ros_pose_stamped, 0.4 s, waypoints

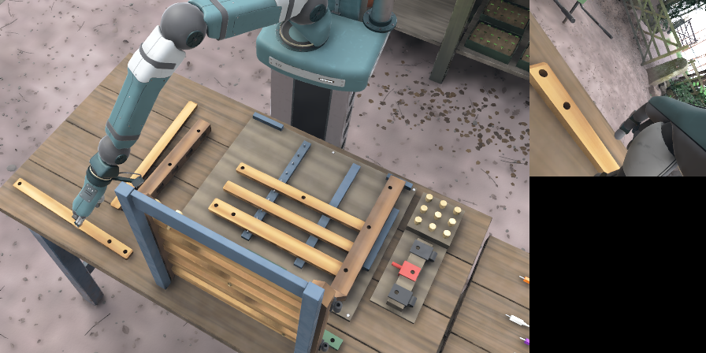R 640 -369 62, -5 -31 -95, 99 -16 1, 34, tips 16 13 124, 15 80 125, 6 44 74. Base. Camera 1111 349 1397, -48 -21 -85, -39 92 0
pose: {position: {x: 0.6403, y: -0.3687, z: 0.0622}, orientation: {x: 0.753, y: 0.638, z: -0.121, w: 0.107}}
gripper: {position: 0.0337}
thumb: {thumb_x: 0.0156, thumb_y: 0.0131, thumb_z: 0.1243}
index: {index_x: 0.0154, index_y: 0.0801, index_z: 0.1255}
middle: {middle_x: 0.0062, middle_y: 0.0436, middle_z: 0.0741}
base: {forward: 0.0000, left: 0.0000, turn_left: 0.000}

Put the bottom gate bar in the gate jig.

pose: {position: {x: 0.6508, y: -0.4158, z: 0.0620}, orientation: {x: 0.751, y: 0.636, z: -0.136, w: 0.114}}
gripper: {position: 0.0335}
thumb: {thumb_x: 0.0156, thumb_y: 0.0132, thumb_z: 0.1243}
index: {index_x: 0.0154, index_y: 0.0799, index_z: 0.1255}
middle: {middle_x: 0.0062, middle_y: 0.0437, middle_z: 0.0739}
